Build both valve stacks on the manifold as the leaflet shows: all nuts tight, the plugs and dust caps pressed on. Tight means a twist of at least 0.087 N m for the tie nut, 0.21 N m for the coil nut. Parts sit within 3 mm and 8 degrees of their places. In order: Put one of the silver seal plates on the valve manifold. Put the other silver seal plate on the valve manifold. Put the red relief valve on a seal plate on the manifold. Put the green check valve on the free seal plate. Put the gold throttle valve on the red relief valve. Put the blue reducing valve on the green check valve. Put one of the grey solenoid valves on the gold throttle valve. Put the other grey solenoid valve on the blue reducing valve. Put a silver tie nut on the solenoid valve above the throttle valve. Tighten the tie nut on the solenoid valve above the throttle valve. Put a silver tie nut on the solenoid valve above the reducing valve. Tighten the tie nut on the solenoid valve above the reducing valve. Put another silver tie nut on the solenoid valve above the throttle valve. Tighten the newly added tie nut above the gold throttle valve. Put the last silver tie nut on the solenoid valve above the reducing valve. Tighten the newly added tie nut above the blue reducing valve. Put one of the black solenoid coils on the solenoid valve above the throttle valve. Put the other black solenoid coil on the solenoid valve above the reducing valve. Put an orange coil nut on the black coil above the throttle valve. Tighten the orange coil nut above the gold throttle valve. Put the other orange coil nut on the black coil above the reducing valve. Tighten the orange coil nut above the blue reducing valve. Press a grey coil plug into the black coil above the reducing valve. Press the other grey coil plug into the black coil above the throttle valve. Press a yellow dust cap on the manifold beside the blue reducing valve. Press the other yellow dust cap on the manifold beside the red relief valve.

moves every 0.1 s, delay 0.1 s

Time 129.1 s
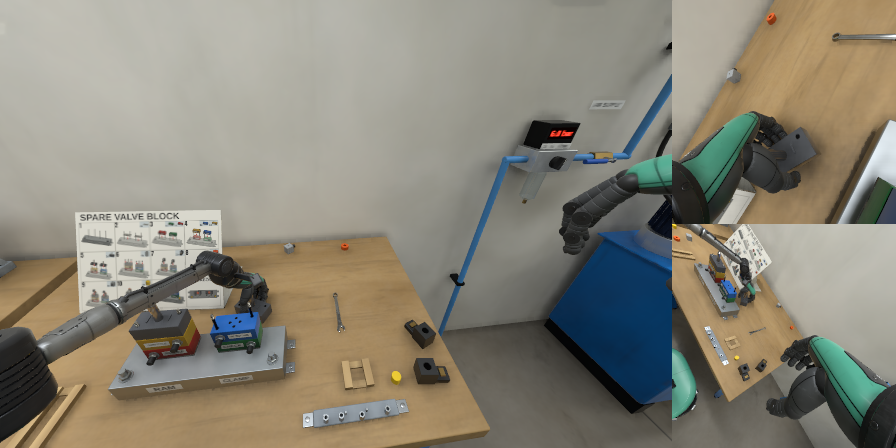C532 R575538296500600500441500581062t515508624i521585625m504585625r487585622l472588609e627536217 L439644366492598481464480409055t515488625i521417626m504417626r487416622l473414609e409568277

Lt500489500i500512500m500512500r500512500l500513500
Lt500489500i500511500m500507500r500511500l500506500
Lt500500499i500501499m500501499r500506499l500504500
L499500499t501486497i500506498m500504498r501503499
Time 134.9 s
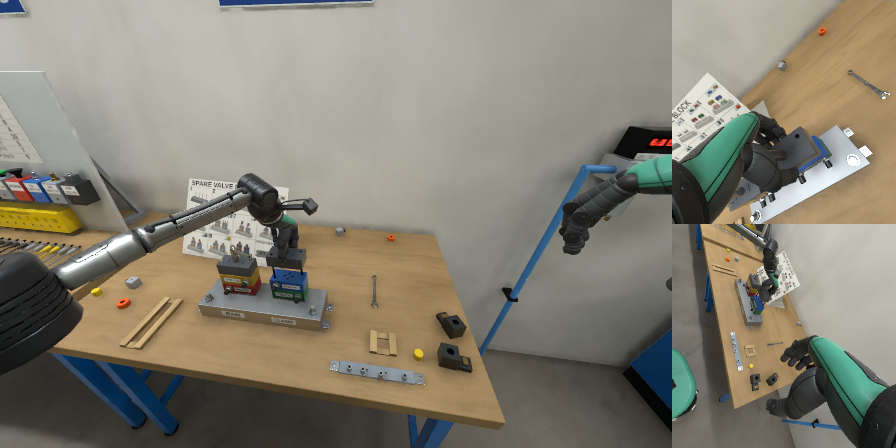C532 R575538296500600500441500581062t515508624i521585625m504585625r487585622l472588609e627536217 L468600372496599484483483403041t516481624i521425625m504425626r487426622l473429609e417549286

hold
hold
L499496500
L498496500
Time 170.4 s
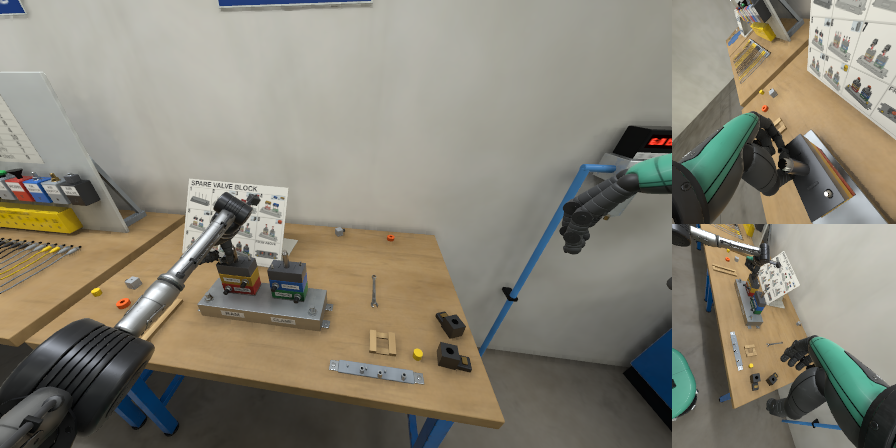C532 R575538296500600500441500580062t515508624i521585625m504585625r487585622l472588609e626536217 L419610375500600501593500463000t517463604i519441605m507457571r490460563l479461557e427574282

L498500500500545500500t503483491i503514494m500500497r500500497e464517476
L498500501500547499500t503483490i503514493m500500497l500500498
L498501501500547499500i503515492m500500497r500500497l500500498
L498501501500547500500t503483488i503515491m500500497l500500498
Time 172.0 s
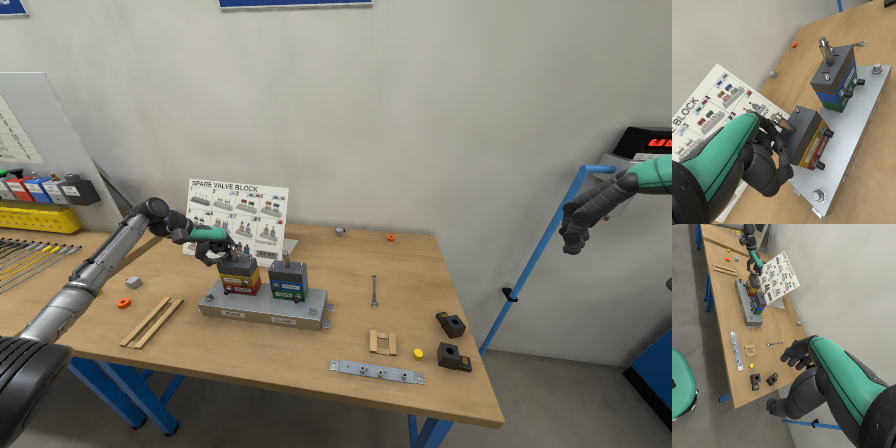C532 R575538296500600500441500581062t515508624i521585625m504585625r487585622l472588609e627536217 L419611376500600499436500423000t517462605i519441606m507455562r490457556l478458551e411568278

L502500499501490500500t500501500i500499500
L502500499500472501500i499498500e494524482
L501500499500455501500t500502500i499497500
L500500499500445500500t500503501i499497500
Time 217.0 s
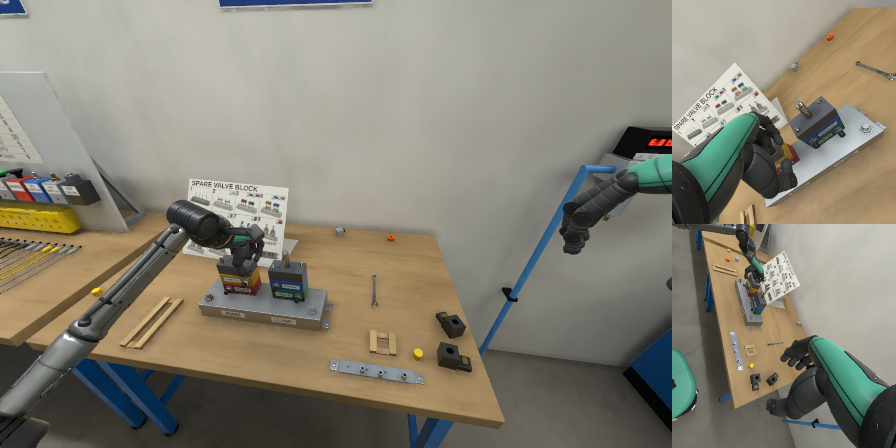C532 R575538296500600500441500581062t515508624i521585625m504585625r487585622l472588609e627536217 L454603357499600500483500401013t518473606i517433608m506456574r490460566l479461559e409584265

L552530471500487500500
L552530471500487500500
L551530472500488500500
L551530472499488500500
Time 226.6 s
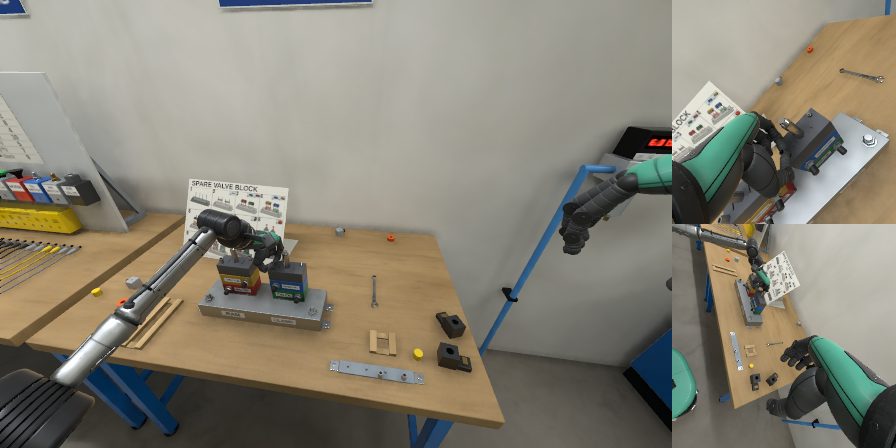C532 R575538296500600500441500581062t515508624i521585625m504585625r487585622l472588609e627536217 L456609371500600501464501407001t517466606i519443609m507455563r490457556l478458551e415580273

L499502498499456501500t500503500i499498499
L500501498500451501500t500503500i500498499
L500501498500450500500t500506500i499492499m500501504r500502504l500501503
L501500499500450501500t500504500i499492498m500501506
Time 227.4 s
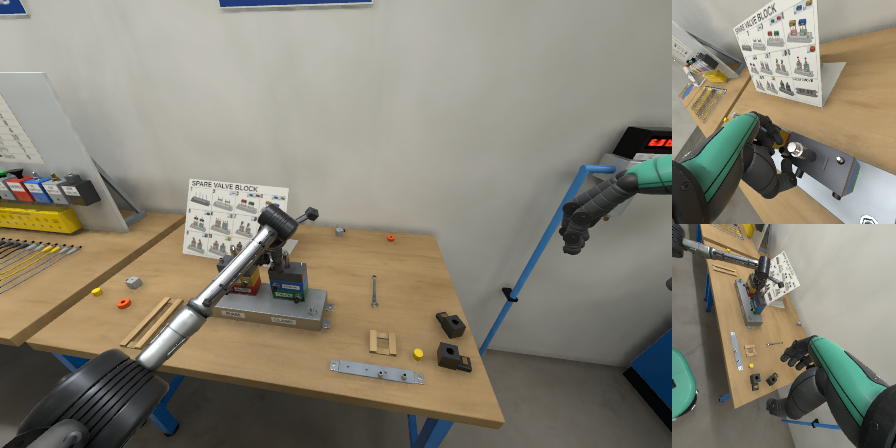C532 R575538296500600500441500581062t515508624i521585625m504585625r487585622l472588609e627536217 L456610370501600500582499443012t517472606i517433608m507456571r490459563l479461557e440578282

L502500499499465501500i500501500r500500502l500500502e525467518
L500499499500482502500
L499499499r500500502
hold
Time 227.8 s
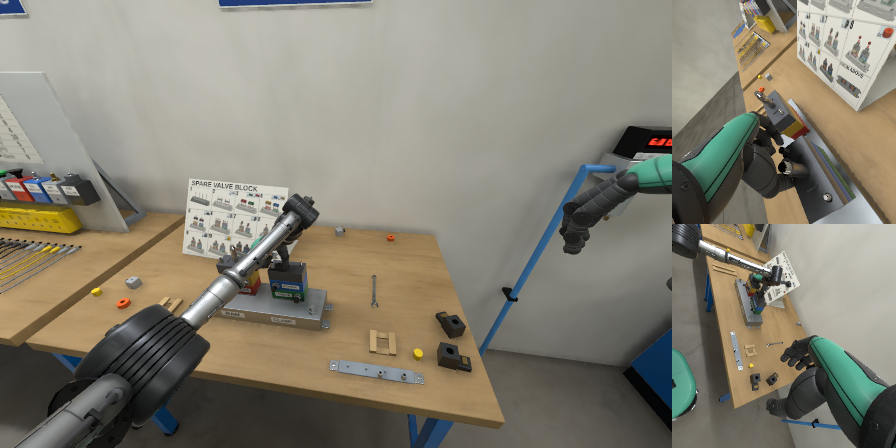C532 R575538296500600500441500581062t515508624i521585625m504585625r487585622l472588609e627536217 L457610369500600500598500480011t517472606i517434608m507456574r490459565l479461559e447569286

hold
L500499501499500499500t500495500i501505500
hold
L501499501i500505500e498496501
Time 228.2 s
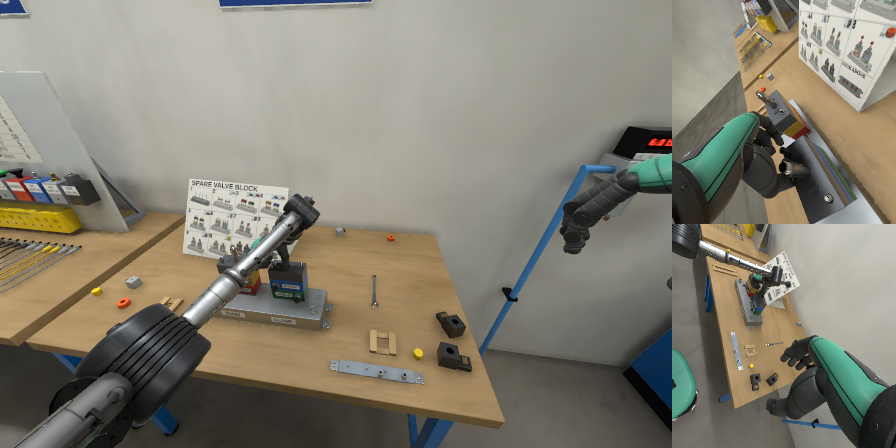C532 R575538296500600500441500580062t515508624i521585625m504585625r487585622l472588609e627536217 L457610370500600500598500480008t517470607i518437608m507456574r490459566l479460559e447569287

L500500500500501500500i500505500
L499499501500504500500t500499500i500505500
L499500500500509499500t500499500
L499500500500523499500t500497500i500500499e472514492
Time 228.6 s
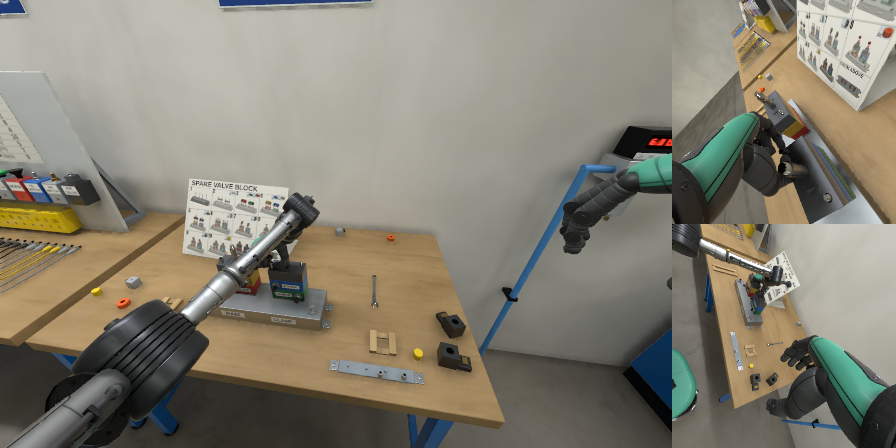C532 R575538296500600500441500581062t515508624i521585625m504585625r487585622l472588609e627536217 L457610370501600499597499476002t517466607i518442608m507456574r490459566l479460559e445569286

L499500500500538500500t500501499i500501499
L499500501500545500500t501494496i502508496m500500499r500500498l500500499
L499501500500546499500t502486492i503515492m500500497r500500497l500500497
L500500500501546499500t503481489i504519488l501500497
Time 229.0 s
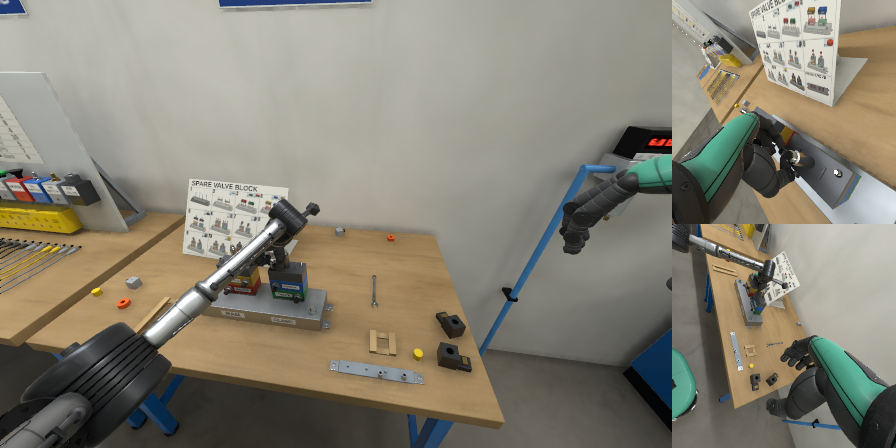C532 R575538296500600500441500580062t515508624i521585625m504585625r487585622l472588609e627536217 L456610370500600499572499430000t518465605i519443607m507456573r490459565l478460559e428576280

L501500501501546499500t501483490i503517488m500500497r500500497
L501500501500546499500t501484491i504517489m500500497r500500497l501499498
L501500501500547499500t500486492i503516490m500500497l500500498
L501500500500547499500t501487493i503515491m500500497r499500497l500500498
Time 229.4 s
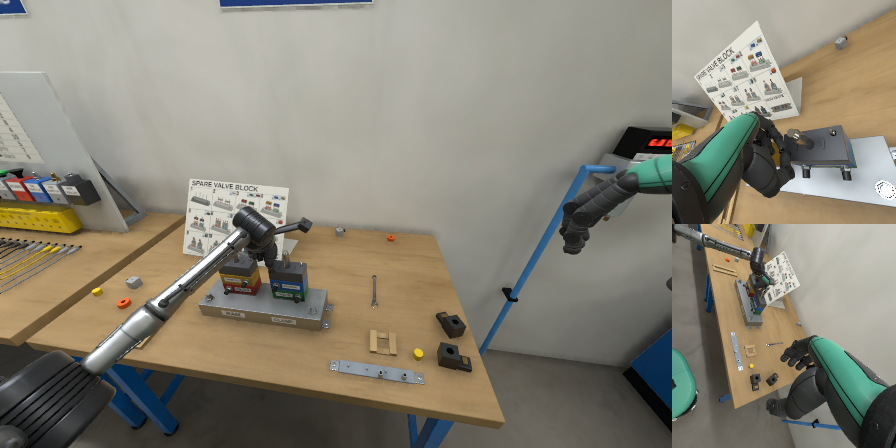C532 R575538296500600500441500581062t515508624i521585625m504585625r487585622l472588609e627536217 L456610371500600499513499401000t518464606i518443608m507456569r491459561l479460555e416578275

L501500500500546499500t500489494i503513492m500500497l500500498
L502500500500546500500t500490494m500500497r500499497l500499498
L502500500501543499500t500493496i502509495r500500498l500500499
L501500499501525499500t500498499i501503499m500500501r500500501
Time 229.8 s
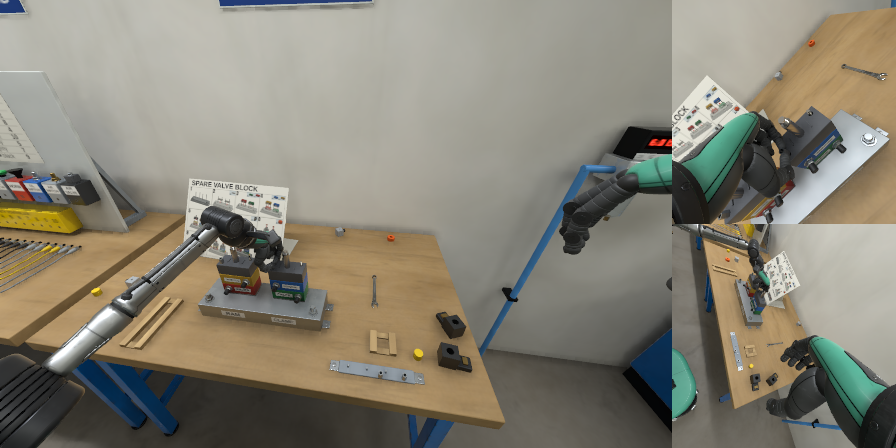C532 R575538296500600500441500581062t515508624i521585625m504585625r487585622l472588609e627536217 L456610371499600499449499414000t518464606i518443608m507456566r490459558l479460553e413574275

L501500499500502499500t501500500i500499500m500500502l500501501
L500500499499476501500t501501500
L499501498499456501500t500502500i499498500
L499501498499446501500t500503501i499497500
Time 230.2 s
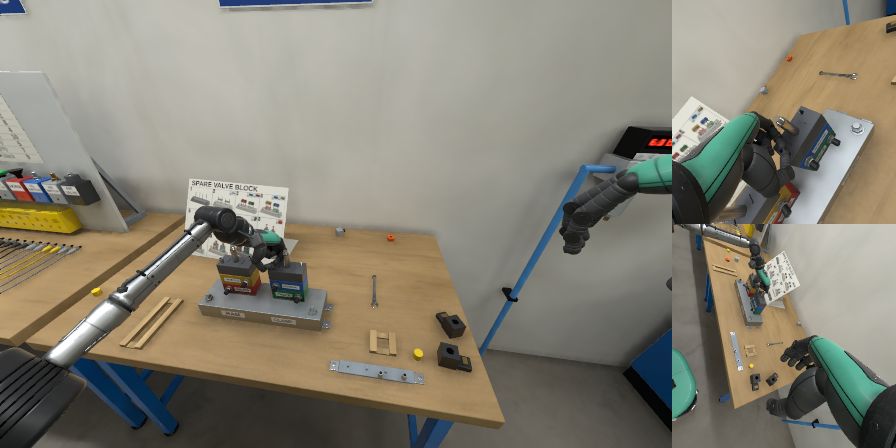C532 R575538296500600500441500581062t515508624i521585625m504585625r487585622l472588609e627536217 L457610371499600499456499410001t518465606i518442608m507456567r490460560l478460554e413576274

L499500499500442500500t500506500i499493499m500500501r500500501l501500501
L499500500500441501500t499505501i499492499m500500504r500500502l501500502
L500499500500441501500t499498500i500502500m499500507r500500506l500500506
L501498500500442502500t499495500i500504500e543492520
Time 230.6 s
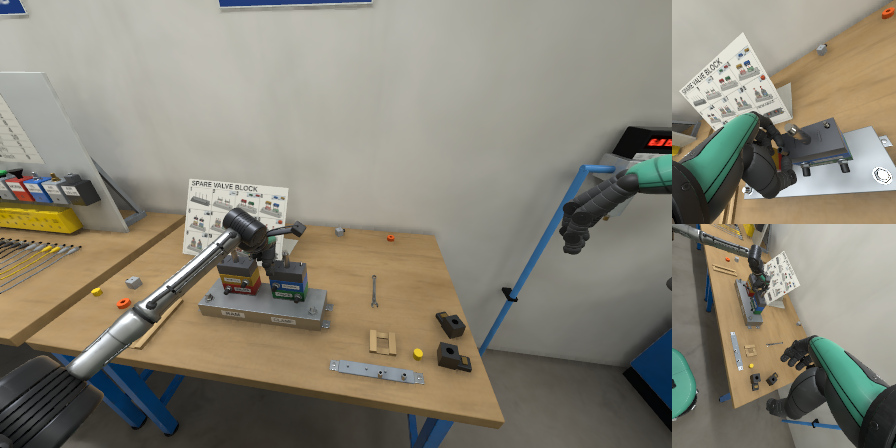C532 R575538296500600500441500581062t515508624i521585625m504585625r487585622l472588609e627536217 L456610370501600498535498406010t518471607i517434608m507456570r490460561l479461555e423578277

L501499499500442502500i501505500
L501498499500444502500t500496500i501506500m500500501
L501499499500449502500t500502500i500501500e549472520
L500498499500470502500t501498498i501504498m500500499r500500499l501500499
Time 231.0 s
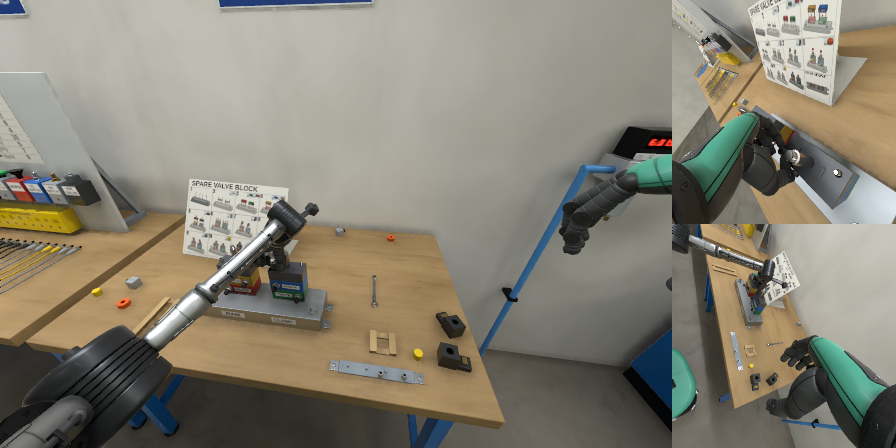C532 R575538296500600500441500581062t515508624i521585625m504585625r487585622l472588609e627536217 L457610370502600499591498459002t517465607i518441608m506456574r490460566l478461560e442571286

L499498499500494501500t502491494i502510493m500500497r500500497l501500498e502491505
L498499500500518500500t503481489i504518488l501500497
L498499501500536500500i503517489m500500497r500500497
L498499501500545500500t502482490i504518489m500500497r500500497l501500498
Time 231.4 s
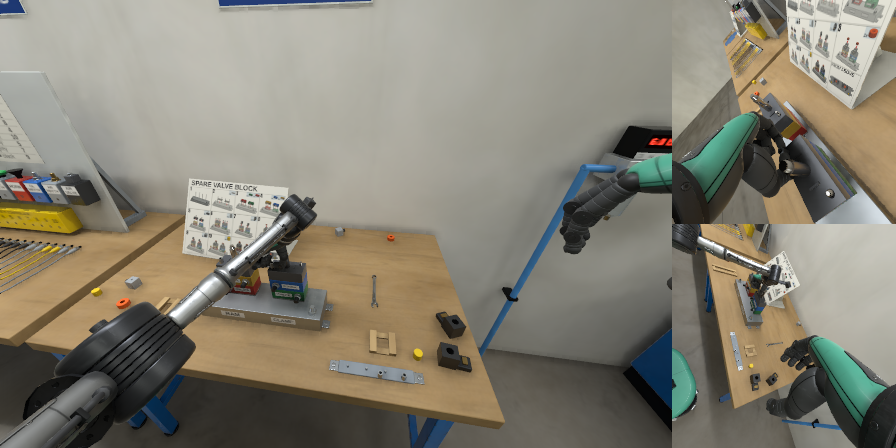C532 R575538296500600500441500580062t515508624i521585625m504585625r487585622l472588609e627536217 L457610370501600499591499459000t518464605i519443607m506456571r490460563l479461557e436572284

L499500501500547500500i504517489m500500497r500500497l500500498
L499500501500547500500t502484490i503516489m500500497r500500497l500500498
L499500501501546499500t502485491i503515490m500500497r500500497l500500498
L499500501501546499500t502487492i503514491m500500497l500499498
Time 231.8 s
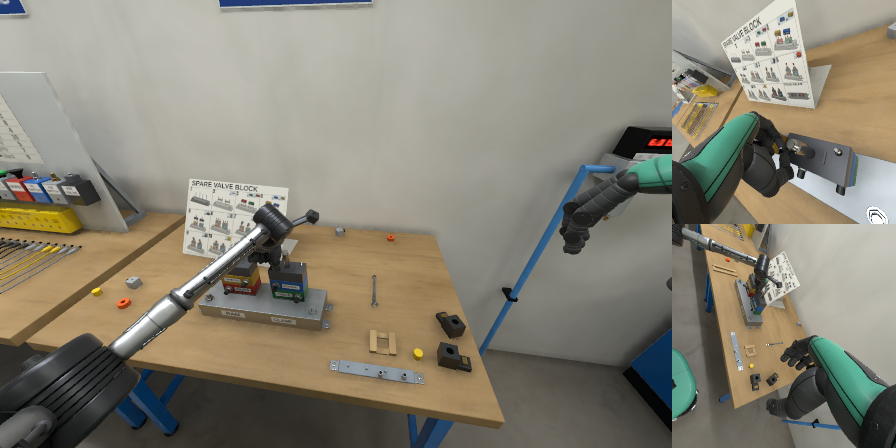C532 R575538296500600500441500580062t515508624i521585625m504585625r487585622l472588609e627536217 L456610370500600499546499411000t518464606i519443608m506456568r490460560l479460555e420577278

L500500501500547499500t501488493i502513492m500500497r500499497l500499498
L501500501500547500500t501489493i502512492m500500497l500499498
L501500501500547499500t501489494i502511493m500499498l500499498
L501500500501547499500t501490494r499499499
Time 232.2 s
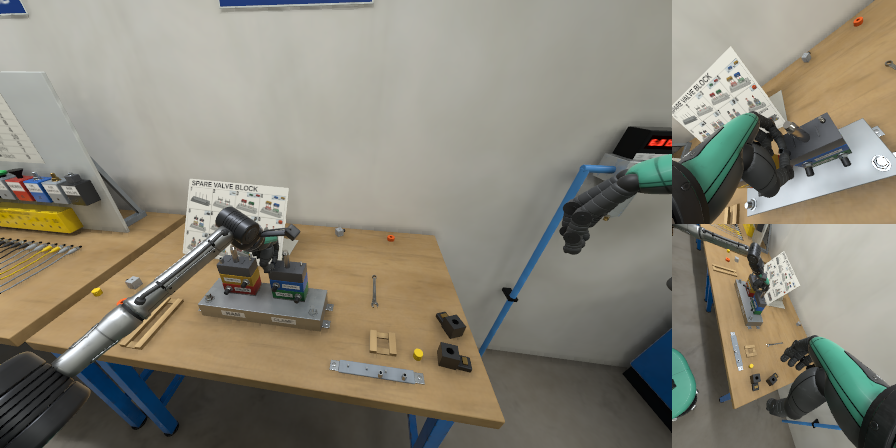C532 R575538296500600500441500581062t515508624i521585625m504585625r487585622l472588609e627536217 L457610371499600499482498402000t518464606i519443608m506456564r490459557l478459552e412575274

L501500500501544499500t501492496i501509495r500499499
L502499500501527499500t501497499i497504498r500499500
L501499500500505499500t501501500i496499500m500501500r500501501l500501501
L500500499500478500500t501502500i498498500e501510494
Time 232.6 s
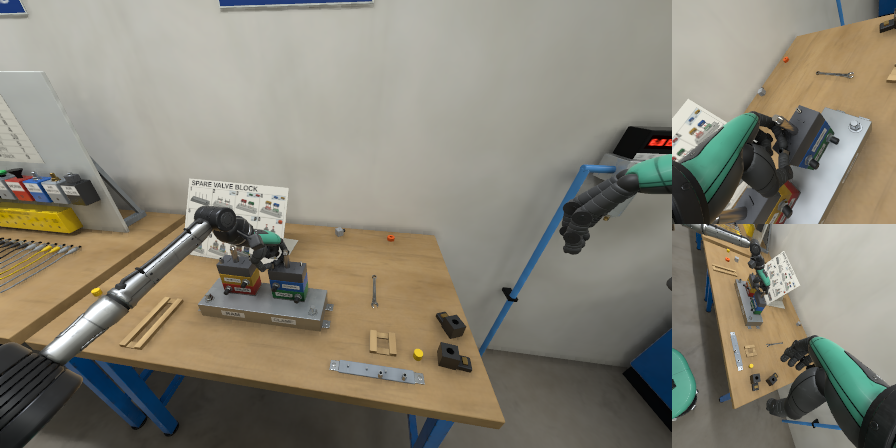C532 R575538296500600500441500581062t515508624i521585625m504585625r487585622l472588609e627536217 L457610371499600500439499421000t517464606i520443608m506455563r490458556l478459551e412573276

L499500499500456501500t501502500i499498500
L499500499500445501500t501503500i500497500
L499499499500442501500t500505501i499494500m500500502r500500501
L500500499500442501500t500505501i498493499m500500506r500500502l500500503
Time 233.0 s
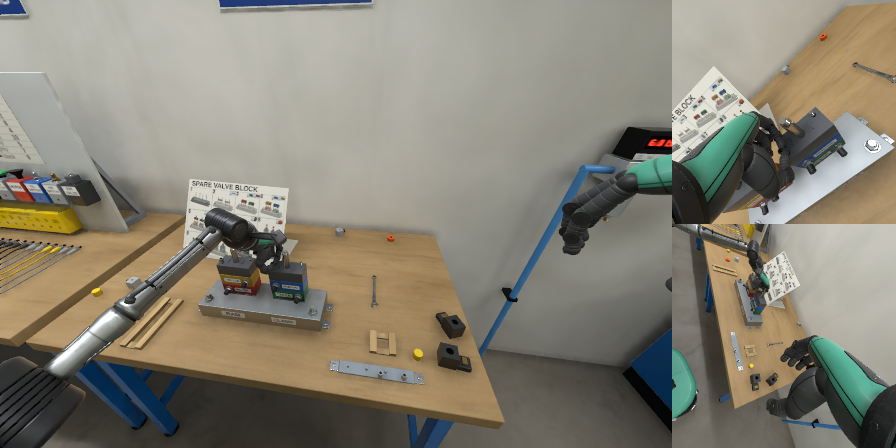C532 R575538296500600500441500580062t515508624i521585625m504585625r487585622l472588609e627536217 L456611371500600499494499400004t518467606i519440608m506456563r490459557l478460552e416578275

L501499500500442501500t500499501i499502500m500500511r500500509l501501507
L500499500500441501500t500495500
L501499499500442501500
L501499499500444502500t500496500i501505500
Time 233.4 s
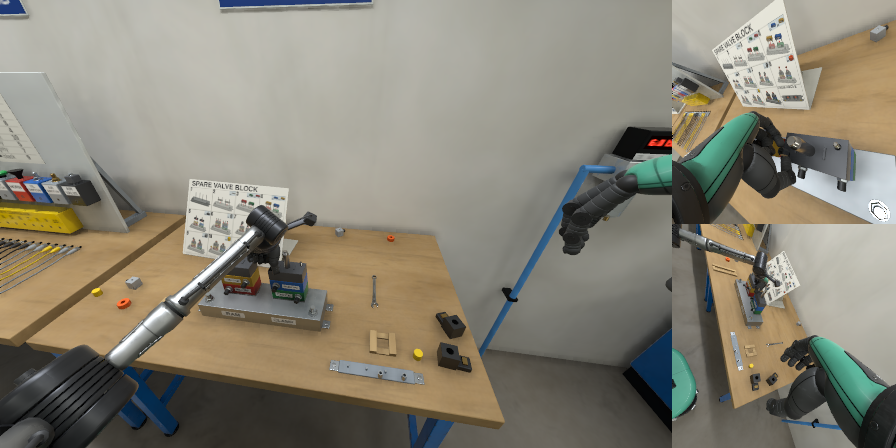C532 R575538296500600500441500581062t515508624i521585625m504585625r487585622l472588609e627536217 L456611370502600499570498428004t517467607i518439608m506457574r490460566l479461559e433577281

L501498499499450502500t500501499i500501499e549471521
L501498499500470502500t501495496i501506496m500500498r500500498l500500499
L500499499500494501500t502488492i503512492m500500497r500500497l500500497e502492504
L499499500500519500500t503481489i504518489m500500497r500500497l501500497
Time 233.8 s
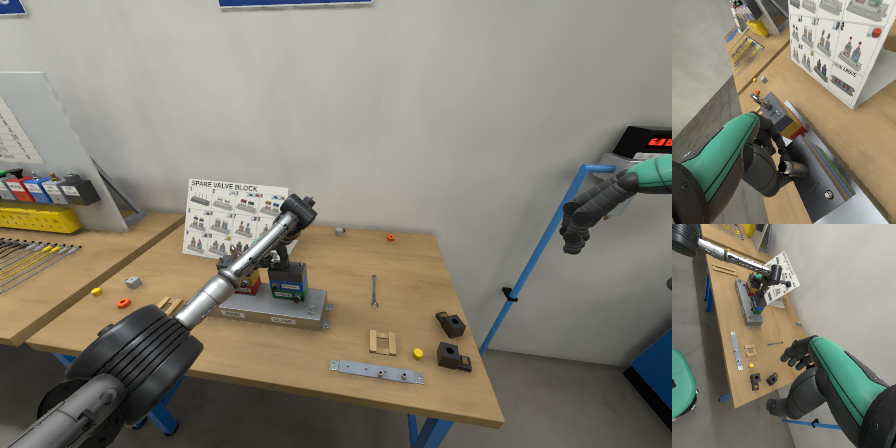C532 R575538296500600500441500581062t515508624i521585625m504585625r487585622l472588609e626536217 L457610370501600500597499476000t518464605i519442607m506456573r490459565l479461559e444569286

L498499500500536500500t502483491m500500497r500500497
L498500501500545500500t503483490i499517489m500500497r500500497l501499498
L498500500500547500500m500500497l500500498
L498501500500547500500t503484491i503516490m500500497r500500497l500500498
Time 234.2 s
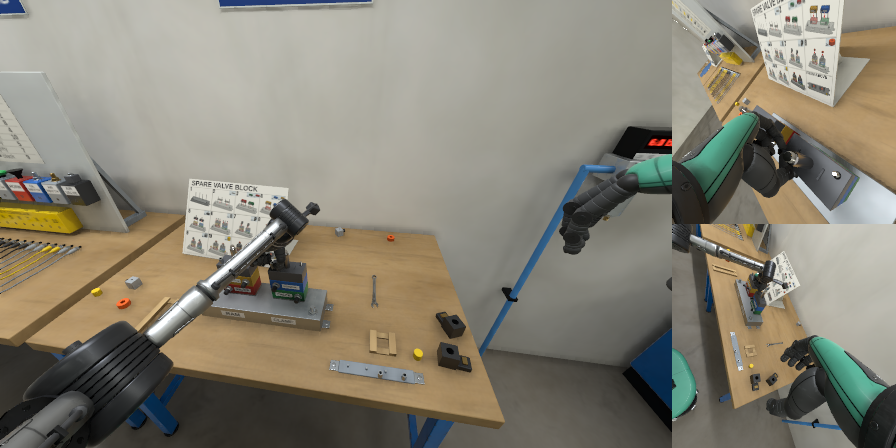C532 R575538296500600500441500580062t515508624i521585625m504585625r487585622l472588609e627536217 L457610370500600499573499432000t517464606i519443608m506456569r490460562l479460555e428576281

L498501500500547500500t502486491i503515490m500500497l500500498
L499501501500547499500t502487492i503514491m500500497r500499497l500499498
L499501501500547499500t502488493i502513492m500500497l500499498
L499501500501547499500t502489494i502512493m500500497r500499498l500499498
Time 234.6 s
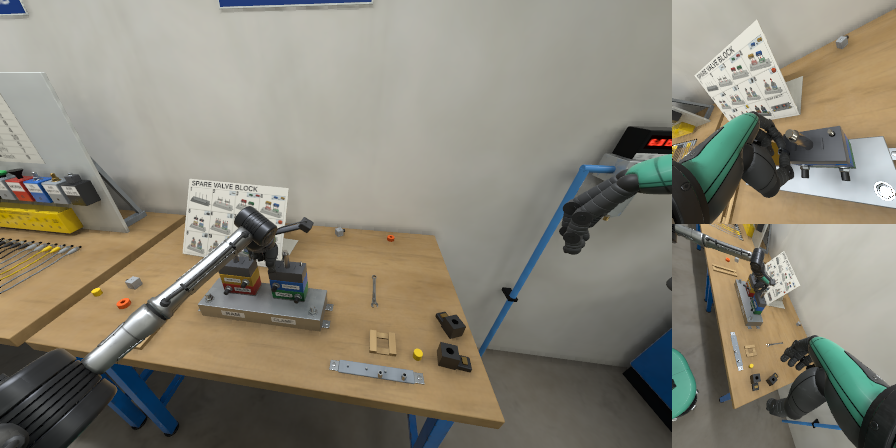C532 R575538296500600500441500581062t515508624i521585625m504585625r487585622l472588609e627536217 L457610371500600498515499401000t518464606i519443608m506456566r490459559l479460553e416577275

L500501500501546499500m500499498r500499498
L501500500500546499500i499511493l500499499
L502500500500545499500t502490495m500499499r499499499
L501499500501531499500t502491495r499499499
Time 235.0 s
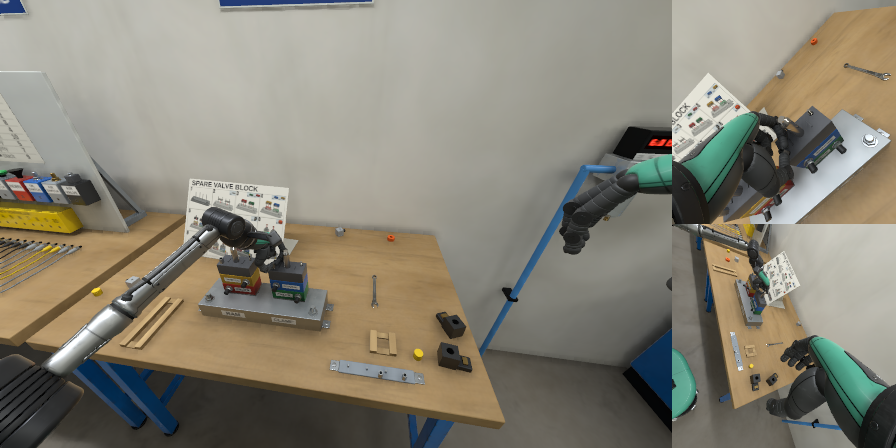C532 R575538296500600500441500581062t515508624i521585625m504585625r487585622l472588609e627536217 L457610371499600499451498413000t517463605i521443608m506455563r490458556l478459551e413574275

hold
Li502510494
hold
Lt502492496i502508495
L500500500500497500500t501497499i501503499
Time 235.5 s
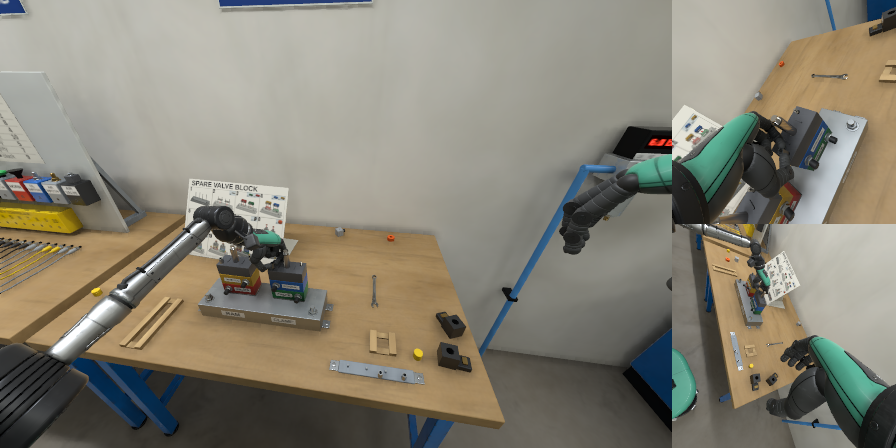C532 R575538296500600500441500581062t515508624i521585625m504585625r487585622l472588609e627536217 L457610371500600500436499423000t518464606i518443608m506455563r490457556l478458551e413574276

L500500500500492500500t500501500i500499500
L499501499500475500500e499512492
L499501498500456500500t500502500i499498500
L499501498500445501500t500503501i499498500
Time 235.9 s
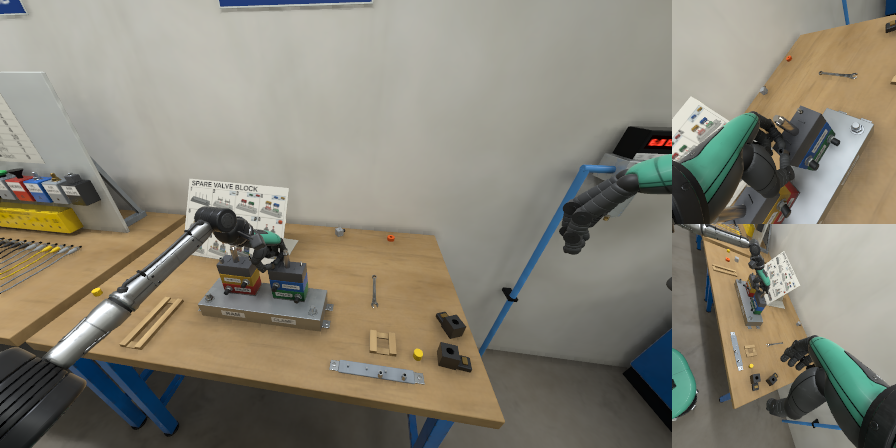C532 R575538296500600500441500580062t515508624i521585625m504585625r487585622l472588609e627536217 L456610371500600499456499410002t518465606i519442608m506455563r490457556l478458551e413577273

L499500499500442501500t500506500i499494500m500500501r500500501l500500501
L500500499500442501500t500505501i499493499m500501505r500500503l500502504
L501499499500442501500t500498500i500502500m500501512r500502510l501503509
L501499500500442501500t500495500
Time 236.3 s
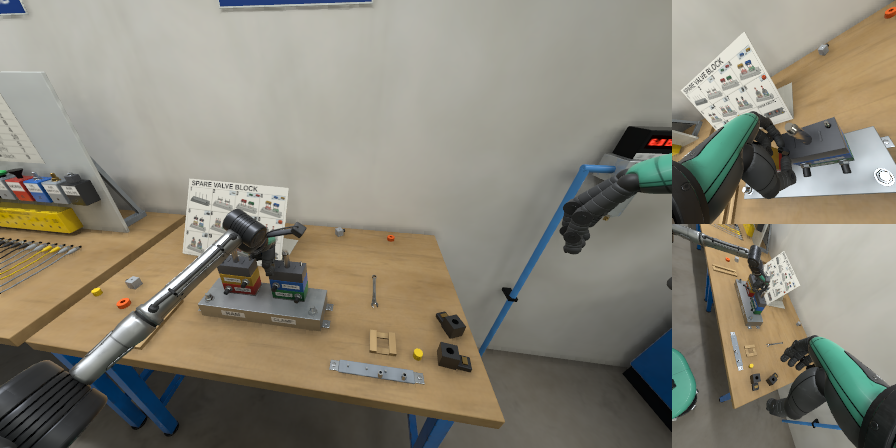C532 R575538296500600500441500581062t515508624i521585625m504585625r487585622l472588609e627536217 L456610370501600499535499407010t518470606i518435608m506456566r490458558l478459553e424580277

L501499499500442501500i501505500
L502499499499445502500t500496500i501505500
L503499499499450502500t500500499i500502499e547466521
L502499499499470502500t501494496i501507496m500500498r500500498l500499498
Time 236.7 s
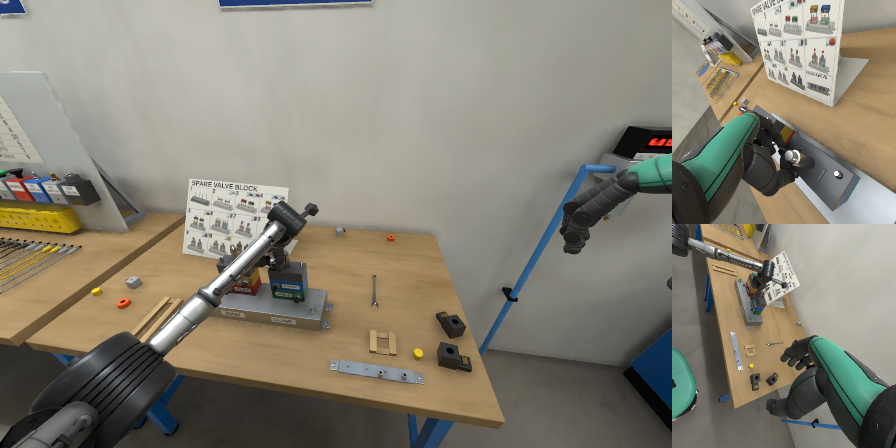C532 R575538296500600500441500581062t515508624i521585625m504585625r487585622l472588609e627536217 L457610370501600500592499460002t517466607i519442608m506456574r490459566l479461560e443572285

L499499499500494501500t502488492i503513491m500500497r500500497l501500497
L499500499500519500500t502483489i504517488m500500497l501500497
L498499500500537500500t502484491m500500497r500500497l501499497
L498499500500545500500t502483490i504518489m500500497r500500497l501500497e454518484
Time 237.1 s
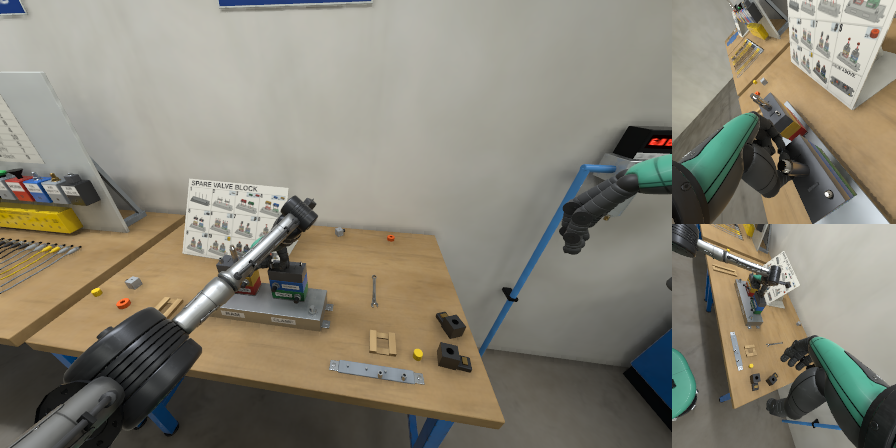C532 R575538296500600500441500580062t515508624i521585625m504585625r487585622l472588609e627536217 L457611370500600500591500459000t518464605i519443607m506456571r490460563l479461557e438574283

L499499500500546500500i504517489m500500497l500500498
L499500500500547500500t502484491i504516490m500500497r500499497l500500498
L499500501500547499500t502486492i503515491m500500497l500500498
L499500501500547499500t502488493i503513492m500500497r500499497l500499498
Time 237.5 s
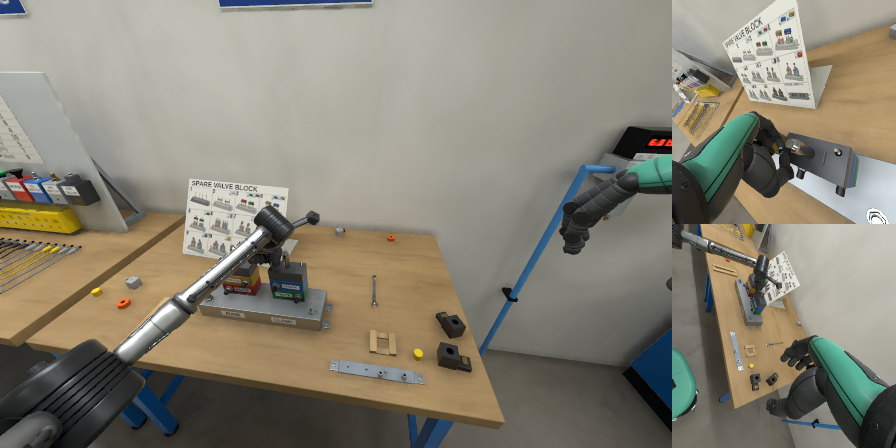C532 R575538296500600500441500580062t515508624i521585625m504585625r487585622l472588609e627536217 L456610370499600500547500412000t518464606i518443608m507456568r490459560l479460554e421578277

L500500501500547499500i503512492m500500497r500499497l500499498
L500500500500547499500t501490494i502511493m500500497
L500500500500546499500t501490495m500499498r500499498l500499499
L501500500501546499500t501491495i502511494m500499498r500499499l500499499
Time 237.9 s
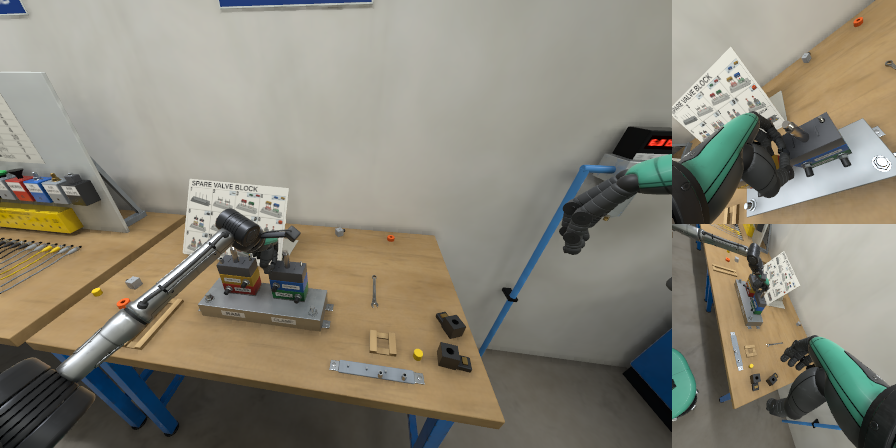C532 R575538296500600500441500581062t515508624i521585625m504585625r487585622l472588609e627536217 L457610371499600499482499402000t518464605i518443608m507456564r490458557l478459552e413577274

L501500500501544499500t501493496i502509495
L501499500501528499500t501497499i501503499m500501500
L500499500500506499500t500501500i500499500m500501501r500501501l500501501
L500500499500479500500t500501500
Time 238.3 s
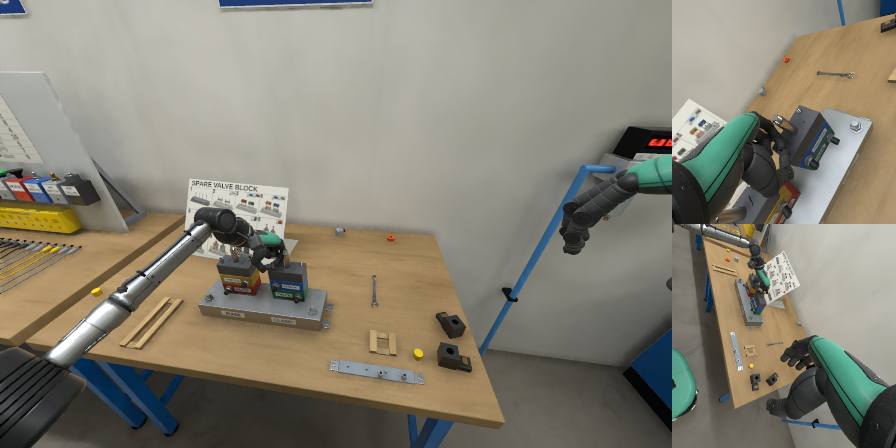C532 R575538296500600500441500581062t515508624i521585625m504585625r487585622l472588609e627536217 L457611371500600500438500421000t518464606i519443608m507456563r490457556l478458551e413574275

L499500498499458500500t500502500i499498500
L499500498500446500500t500503501i499498500
L499500499500443501500t500505500i499494499m500500501l501500501
L500500500500442501500t500505500i499493499m500501506r500501504l501501504
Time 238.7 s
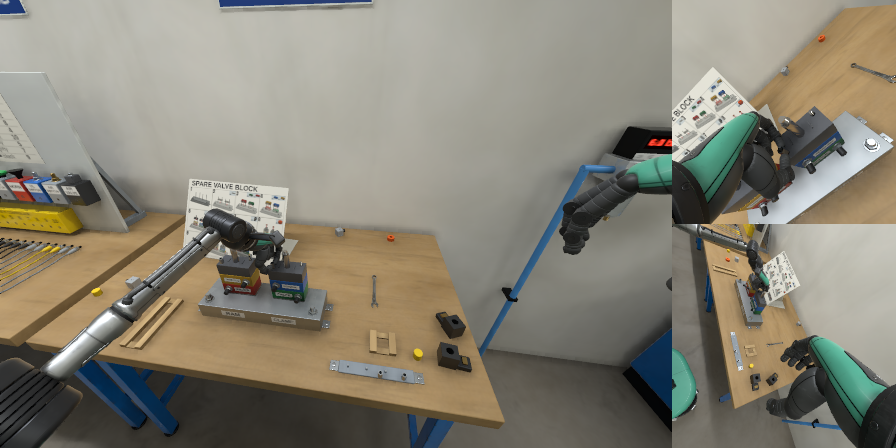C532 R575538296500600500441500581062t515508624i521585625m504585625r487585622l472588609e627536217 L456611371500600500493500400004t518467606i518439608m507456564r490458557l478459552e415578274

L501499500500442501500t500500501i500501500m500500511r500501509l501501508
L501499499500442501500t500496501r500501508
L501499499500442501500
L502499499499445501500t500496500i501505500l500500501
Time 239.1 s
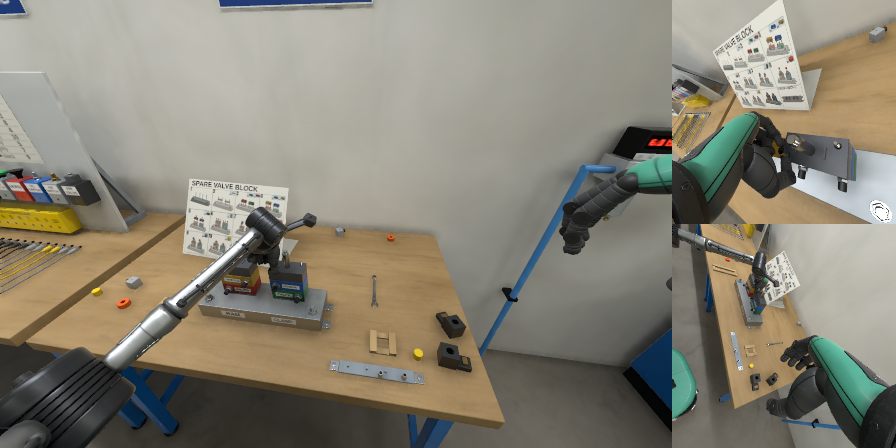C532 R575538296500600500441500581062t515508624i521585625m504585625r487585622l472588609e627536217 L456611370501600500569499427005t518467607i518439608m507456574r490460565l479461559e432577281

L502499499499449502500t500501499i500501499e551469522
L501499499499468502500t501496497i501506497m500500498r500500499l500500498
L500499499499492501500t501489493i502511493m500500497r500500497e505489505
L499500499499517500500t503481489i504518489m500500497l501500497
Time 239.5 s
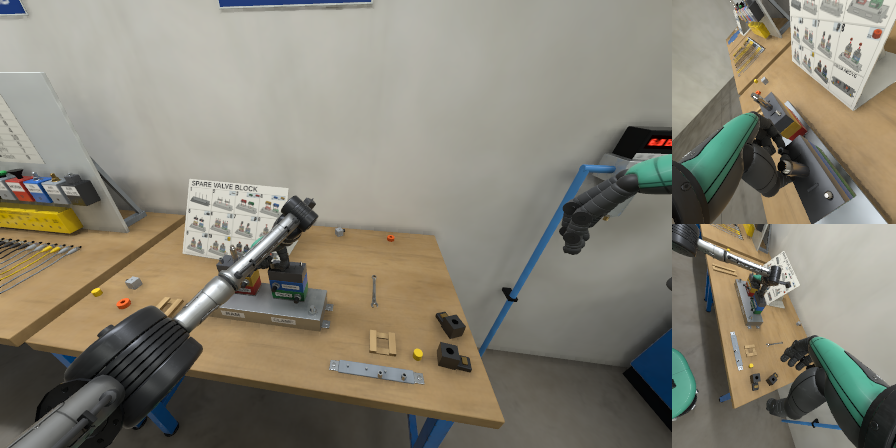C532 R575538296500600500441500581062t515508624i521585625m504585625r487585622l472588609e626536217 L457610370500600500597500476002t518466606i518441607m507456574r490460566l478461560e445569286

L499500500500535500500t502483490m500500497r500500497
L498500500500544500500t503482489i504517489m500500497r500500497l501499497
L499500500500547500500m500500497
L499501500500547500500t502484490i503516490m500500497r500500497l500500498
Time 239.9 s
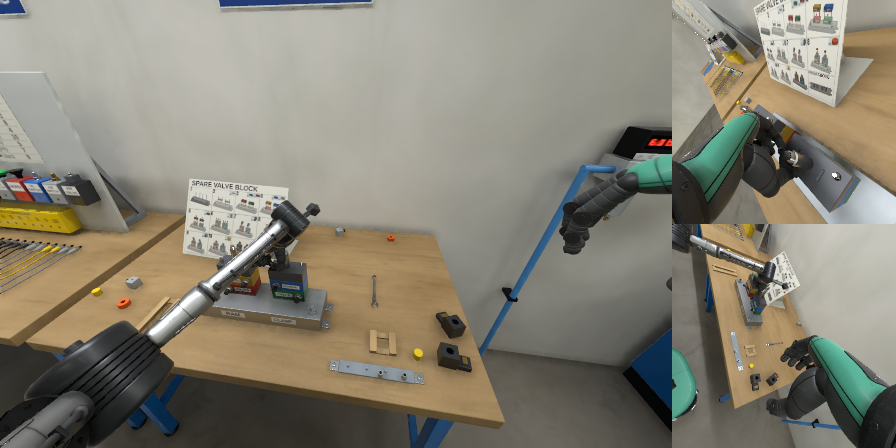C532 R575538296500600500441500580062t515508624i521585625m504585625r487585622l472588609e627536217 L457610370500600500575500433000t518464606i519443607m507456570r490460561l479460556e429576281

L499501501500547499500t502485491i503515491m500500497r500500497l500500498
L499501501500547499500t502486491i503514491m500500497l500500498
L500501501500547499500t502487492i502514492m500500497r500499497l500499498
L500501501500547500500t502488493i502513492m500500497l500499498
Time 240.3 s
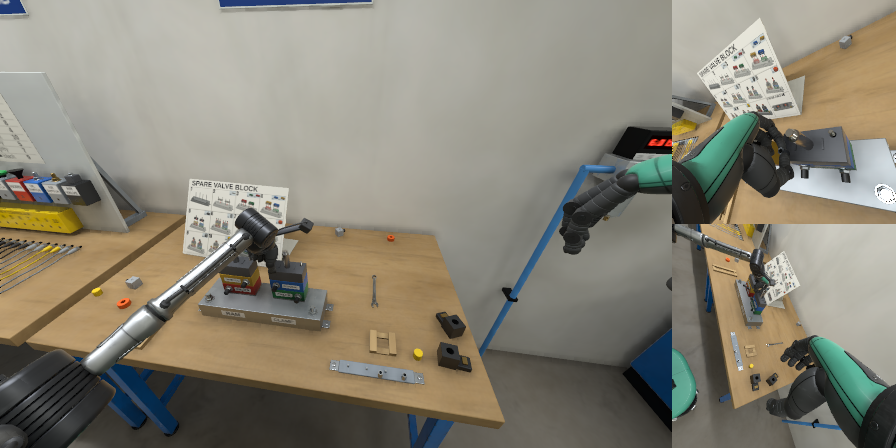C532 R575538296500600500441500581062t515508624i521585625m504585625r487585622l472588609e627536217 L456610371500600500517500401000t518463606i519443607m507456566r490460558l479460553e416578275

L500501500500547500500
L501500500500547499500i502512493m500499498r499499499l500499499
L501500500500545499500t501491495i500511494
L501500500501529499500t501496498i501505498m500500501r500499500
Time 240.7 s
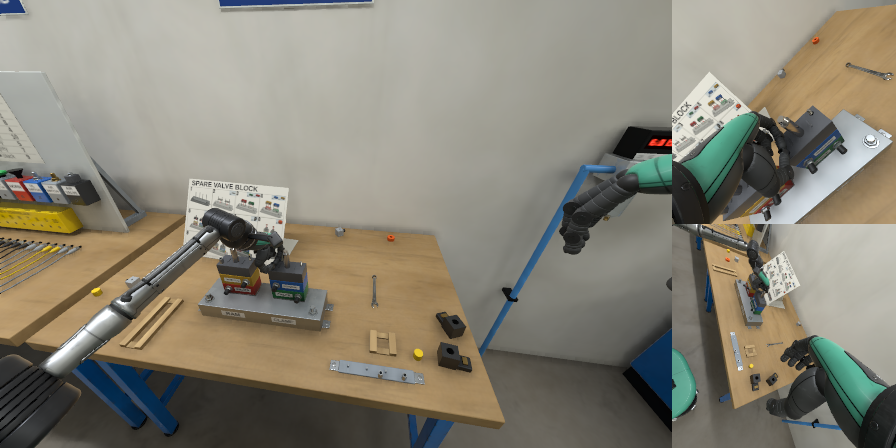C532 R575538296500600500441500581062t515508624i521585625m504585625r487585622l472588609e627536217 L457611371499600499453499412000t517463606i518443607m507455563r490459556l478458551e412574275

L501500500501508499500t501500500i501500500m500501501r501501500l500501500
L500500499500481500500t500501500i501499500e500510494
L499501498499458500500t500502500i500498500
L499501499500445500500t500503500i501497500
